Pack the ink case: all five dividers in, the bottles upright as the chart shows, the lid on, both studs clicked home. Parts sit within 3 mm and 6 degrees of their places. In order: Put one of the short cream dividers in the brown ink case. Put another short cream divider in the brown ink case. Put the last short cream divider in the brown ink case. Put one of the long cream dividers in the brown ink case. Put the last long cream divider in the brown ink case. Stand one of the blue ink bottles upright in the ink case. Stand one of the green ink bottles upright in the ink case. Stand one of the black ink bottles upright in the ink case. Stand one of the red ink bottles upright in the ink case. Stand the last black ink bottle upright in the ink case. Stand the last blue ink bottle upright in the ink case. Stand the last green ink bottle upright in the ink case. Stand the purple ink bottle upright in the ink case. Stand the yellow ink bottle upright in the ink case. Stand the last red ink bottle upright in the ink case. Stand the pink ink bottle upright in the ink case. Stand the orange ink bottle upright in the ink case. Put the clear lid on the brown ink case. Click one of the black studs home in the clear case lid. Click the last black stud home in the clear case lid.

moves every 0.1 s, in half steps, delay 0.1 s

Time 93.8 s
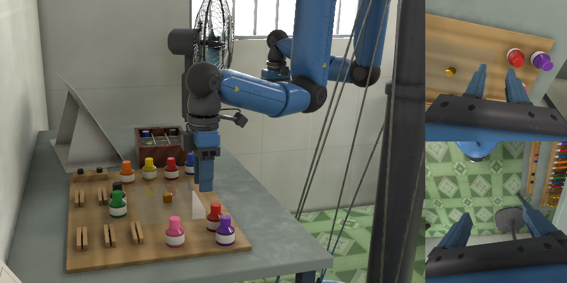C516 R555593680500600500408500462094e619554635 L495599494500600501523501403037e556554545

L521516461
L509518480
L503512492
hold
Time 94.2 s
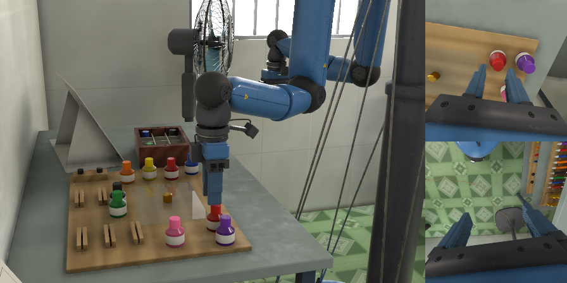C516 R555593680500600500408500462094e619554635 L498602489501600500522500402037e556554544

hold
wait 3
L498502499
hold
hold
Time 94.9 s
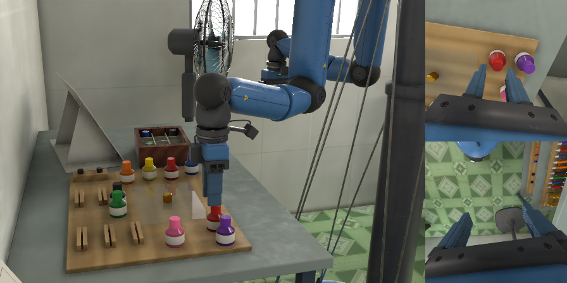C516 R555593680500600500408500462094e619554635 L498602488501600500522500402037e555554544

hold
L500508500
L501518498
L500522497
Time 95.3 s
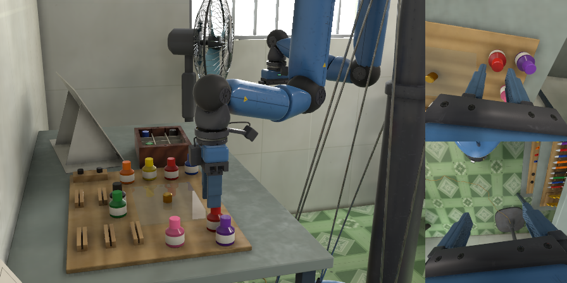C516 R555593680500600500408500462094e619554635 L498604488501600500522500402037e556554544

L500518497
L498510499
hold
hold
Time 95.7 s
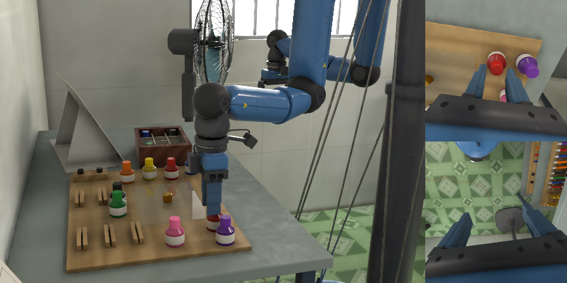C516 R555593680500600500408500462094e619554635 L497607488501600500522500402037e556554544

L500500500500500500463
hold
hold
hold
hold
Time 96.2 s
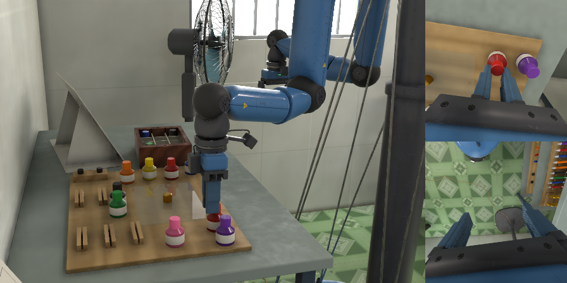C516 R555593680500600500408500462094e619554635 L497607488501600500522500402020e555554544

hold
L500496500
L503482500
L503464500
L502444501
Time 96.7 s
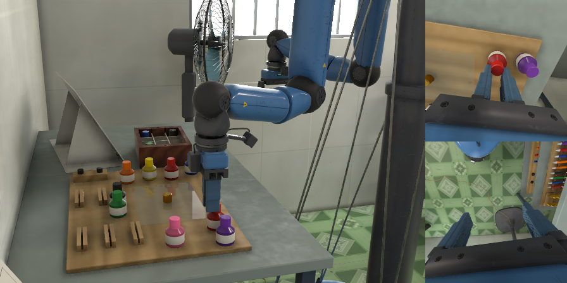C516 R555593680500600500408500462094e619554635 L498604488501600500522500402020e555554544

L500434503
L500444503
L500460500
L498480499
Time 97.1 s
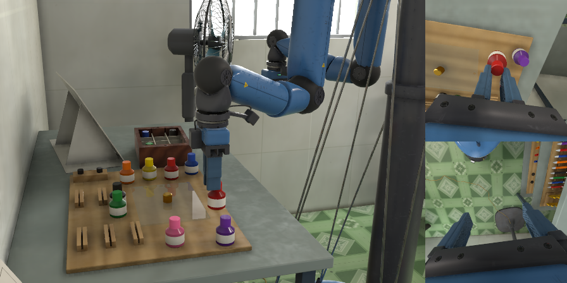C516 R555593680500600500408500462094e619554635 L498592488500600500522500402020e554554543

L498494499
hold
hold
L493492520500504500500
